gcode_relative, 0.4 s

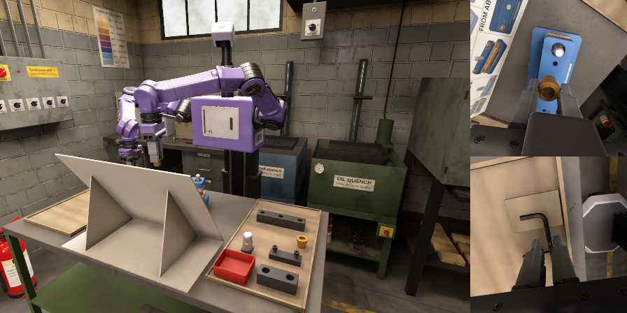R 406 -293 49, 0 -1 -100, -100 -8 0, 15. L 523 -27 196, -1 1 -100, -92 -38 1, 29. Base. Camera 1122 577 453, -85 -43 -30, -45 89 -1

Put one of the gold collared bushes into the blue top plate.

T2 G91 G1 X2.0 Y-19.2 Z-7.9 A0.0 B0.0 C0.0 S0.3
